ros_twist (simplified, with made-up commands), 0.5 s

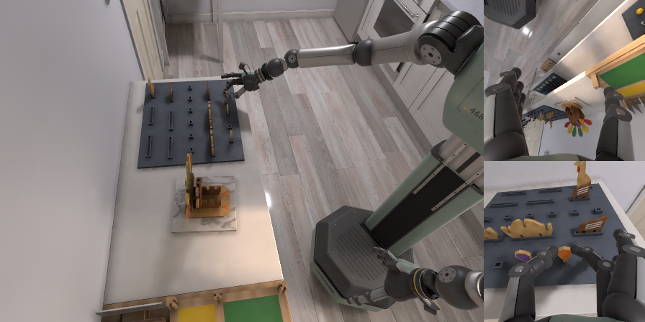R 398 -809 79, 78 -37 -50, -42 -91 0, 18, tips 0 -19 145, 23 81 143, 0 17 146, -23 88 141. L 504 83 184, 10 -41 -91, 97 24 0, 126, tips 0 76 145, 23 -74 147, 0 -74 147, -23 -74 147. Base. Camera 909 57 954, -34 -48 -81, -85 53 4

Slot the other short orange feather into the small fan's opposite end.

right_twist: {linear: {x: -0.014, y: 0.020, z: 0.081}, angular: {x: 0.03, y: -0.02, z: 0.00}}
right_gripper: {position: 0.004}
right_thumb: {thumb_x: 0.000, thumb_y: 0.000, thumb_z: 0.000}
right_index: {index_x: 0.000, index_y: -0.006, index_z: 0.002}
right_middle: {middle_x: 0.000, middle_y: 0.000, middle_z: 0.000}
right_ring: {ring_x: 0.000, ring_y: -0.006, ring_z: 0.006}
left_twist: {linear: {x: 0.000, y: 0.000, z: 0.000}, angular: {x: 0.00, y: 0.00, z: 0.00}}
left_gripper: {position: 0.126}
left_thumb: {thumb_x: 0.000, thumb_y: 0.000, thumb_z: 0.000}
left_index: {index_x: 0.000, index_y: 0.000, index_z: 0.000}
left_middle: {middle_x: 0.000, middle_y: 0.000, middle_z: 0.000}
left_ring: {ring_x: 0.000, ring_y: 0.000, ring_z: 0.000}
cmd_vel: {linear: {x: 0.000, y: 0.000}, angular: {z: 0.000}}
